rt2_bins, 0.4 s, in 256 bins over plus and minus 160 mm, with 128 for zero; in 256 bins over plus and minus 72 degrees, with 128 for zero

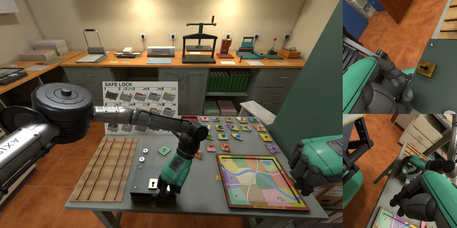R 296 -260 1082, 0 0 -100, -2 100 0, 0, tips 16 63 116, 25 50 126, 5 40 120, -10 41 64, -22 40 57. L 364 44 898, 0 0 -100, 83 -55 0, 36, tips 15 -22 125, 24 -72 126, 6 -72 125, -10 -40 66, -22 -39 59. Base. Head 6 34. Camera 110 10 1397, 80 9 -60, 11 -99 -1

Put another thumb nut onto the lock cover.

0 128 128 128 128 128 128 255 128 128 128 128 128 128 128 128 128 128 128 128 128 128 128 133 133 132 128 128 140 160 128 128 128 128 128 128 128 128 128 128 128 128 128 128 128 128 128 128 128 128
